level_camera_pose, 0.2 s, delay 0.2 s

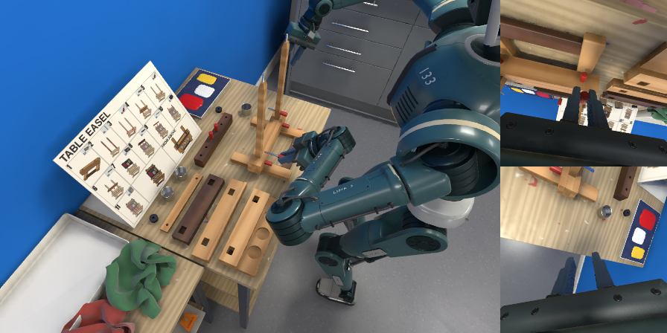R 149 747 985, -39 91 -16, -91 -41 -11, 28. L 116 825 611, -65 72 25, -37 0 -93, 13. Base. Camera 921, 1 82 57, 100 -1 0
R537687496461591484409459489028 L529706403435572525463500407013 B500500500

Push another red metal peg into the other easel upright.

L528707404435572526463500407000
